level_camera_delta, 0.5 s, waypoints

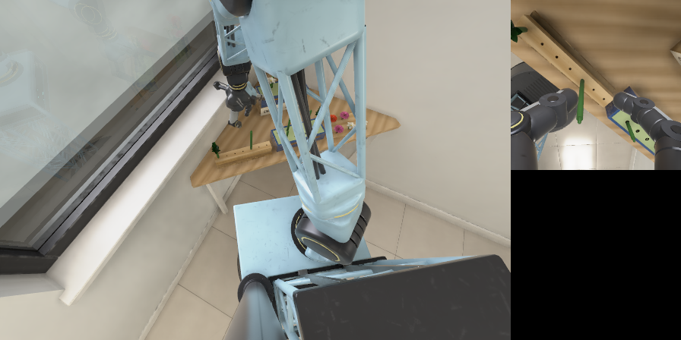R -51 661 550, 3 100 6, 49 -7 87, 40, tips 0 -33 176, 30 125 157, 0 31 178, -30 124 157. Camera 1667, 0 90 43, 100 0 0

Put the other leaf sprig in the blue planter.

R381516418497511502501t500500500i500500500m500500500r500500500
